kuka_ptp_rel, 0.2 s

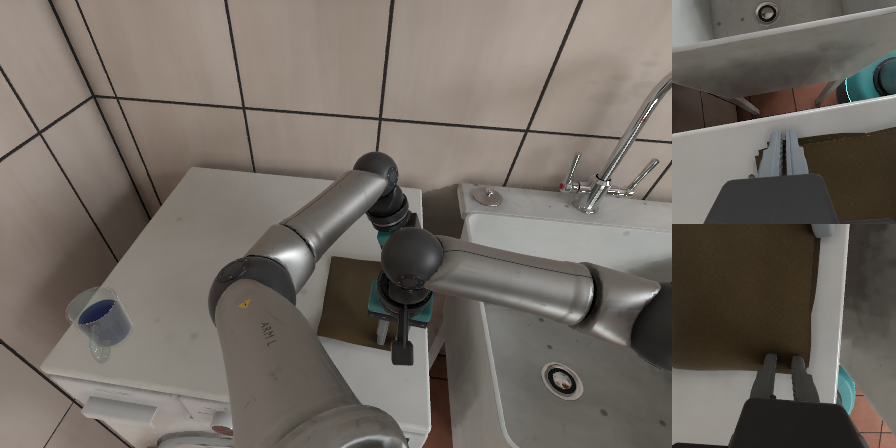R joints 64 -10 -83 81 56 -96 91, 339 164 17, 12 0 -99, -8 -100 -1, 16. L joints 58 36 -59 73 83 -83 -66, 478 131 17, -4 -38 -93, -100 9 0, 4. Torso joints 258. Camera 30 215 553, 72 10 -69, 14 -99 1

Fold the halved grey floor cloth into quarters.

R: PTP_REL {A1 0.01, A2 -0.04, A3 0.00, A4 -0.12, A5 0.01, A6 0.03, A7 -0.07}
R: GRIP(16.2)
L: PTP_REL {A1 0.28, A2 -0.51, A3 0.01, A4 -1.47, A5 0.01, A6 -0.03, A7 -0.93}
L: GRIP(7.0)
